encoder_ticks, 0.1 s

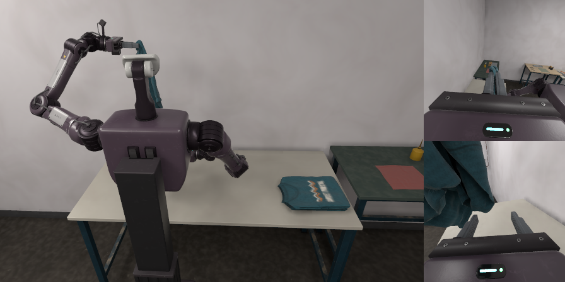R joints 29 23 -38 64 -54 28 10, 541 18 234, 17 98 -13, 98 -17 0, 75. L joints 110 64 -60 95 -38 57 104, 452 132 878, 9 -99 -9, -100 -9 0, 3. Torso joints 917. Base. Camera -833 -305 1123, 86 7 -50, 7 -100 -3
2379,2305,1618,2775,1430,2364,2158,75,3302,2776,1363,3127,1617,2693,3236,3,917,0,0,2048

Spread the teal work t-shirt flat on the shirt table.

2391,2283,1606,2763,1433,2360,2156,75,3301,2776,1363,3126,1619,2693,3236,0,917,0,0,2048
